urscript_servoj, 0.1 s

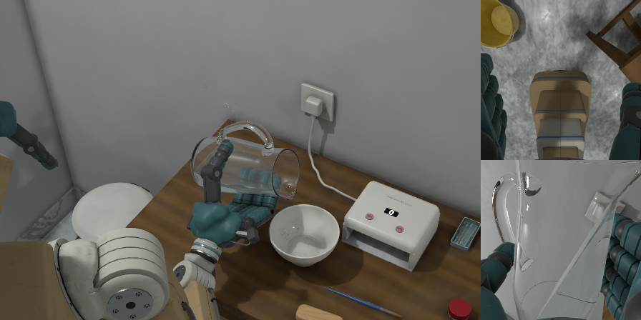R joints -7 13 88 62 46 103, 523 -501 193, 74 -58 35, -1 -53 -85, 104, tips 0 -69 180, 43 61 183, 14 61 183, -14 61 183, -43 61 183. L joints 63 -9 59 4 -117 116, 620 -10 229, -1 0 -100, 0 -100 0, 156, tips 0 97 180, 43 -93 183, 14 -93 183, -14 -93 183, -43 -93 183. Torso joints 497. Camera -649 -286 1388, 70 -13 -70, -22 -98 -4
servoj([-0.1156, 0.2333, 1.5313, 1.0832, 0.8087, 1.7997]) # right
rq_move(85) # right
set_thumb([0.000, -0.069, 0.180]) # right
set_index([0.043, 0.061, 0.183]) # right
set_middle([0.014, 0.061, 0.183]) # right
set_ring([-0.014, 0.061, 0.183]) # right
set_little([-0.043, 0.061, 0.183]) # right
servoj([1.1003, -0.1601, 1.0283, 0.0777, -2.0360, 2.0162]) # left
rq_move(0) # left
set_thumb([0.000, 0.097, 0.180]) # left
set_index([0.043, -0.093, 0.183]) # left
set_middle([0.014, -0.093, 0.183]) # left
set_ring([-0.014, -0.093, 0.183]) # left
set_little([-0.043, -0.093, 0.183]) # left
set_torso([0.497])

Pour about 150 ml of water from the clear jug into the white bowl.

servoj([-0.1147, 0.2337, 1.5369, 1.0906, 0.8087, 1.7989]) # right
rq_move(109) # right
set_thumb([0.000, -0.044, 0.181]) # right
set_index([0.043, 0.048, 0.183]) # right
set_middle([0.014, 0.048, 0.183]) # right
set_ring([-0.014, 0.048, 0.183]) # right
set_little([-0.043, 0.048, 0.183]) # right
servoj([1.0990, -0.1602, 1.0301, 0.0773, -2.0363, 2.0159]) # left
